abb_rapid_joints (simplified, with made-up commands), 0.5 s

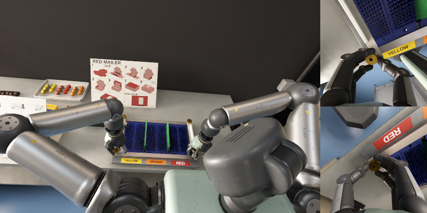R joints 121 19 -113 129 -64 12 139, 389 -64 47, 6 -1 -100, 52 85 2, 26, tips 0 -19 145, 23 8 144, 0 24 148, -23 9 145. L joints 138 65 -137 133 -75 9 -149, 394 329 49, 5 0 -100, -51 -86 -3, 25, tips 0 16 143, 23 -5 143, 0 -27 149, -23 -7 143. Torso joints 670. Base. Camera -83 214 806, 73 -9 -68, -2 -99 11
T_ROB_R: MoveAbsJ [120.8,18.9,-112.9,128.8,-64.4,11.9,139.0], v10, fine, tool0;
T_ROB_R: g_MoveTo 25.7;
T_ROB_R: Set_thumb [0.0,-19.2,144.5];
T_ROB_R: Set_index [23.0,8.4,143.7];
T_ROB_R: Set_middle [0.0,24.2,147.9];
T_ROB_R: Set_ring [-23.0,8.9,144.5];
T_ROB_L: MoveAbsJ [138.2,65.4,-136.8,133.5,-74.9,9.5,-148.9], v10, fine, tool0;
T_ROB_L: g_MoveTo 25.2;
T_ROB_L: Set_thumb [0.0,16.1,143.1];
T_ROB_L: Set_index [23.0,-5.3,143.1];
T_ROB_L: Set_middle [0.0,-26.8,148.5];
T_ROB_L: Set_ring [-23.0,-6.9,143.2];
Set_torso [670.0];
Set_base [0.0,0.0,0.0];

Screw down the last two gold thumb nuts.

T_ROB_R: MoveAbsJ [123.2,18.1,-114.4,128.9,-62.0,12.9,100.9], v20, fine, tool0;
T_ROB_R: g_MoveTo 37.3;
T_ROB_R: Set_thumb [0.0,-27.2,143.8];
T_ROB_R: Set_index [23.0,21.9,145.6];
T_ROB_R: Set_middle [0.0,28.1,146.9];
T_ROB_R: Set_ring [-23.0,21.9,145.5];
T_ROB_L: MoveAbsJ [137.6,65.9,-135.3,133.4,-76.3,9.5,-111.2], v20, fine, tool0;
T_ROB_L: g_MoveTo 37.5;
T_ROB_L: Set_thumb [0.0,25.4,144.6];
T_ROB_L: Set_index [23.0,-23.0,145.9];
T_ROB_L: Set_middle [0.0,-30.6,147.7];
T_ROB_L: Set_ring [-23.0,-21.7,146.2];
Set_base [-0.2,0.1,0.0];
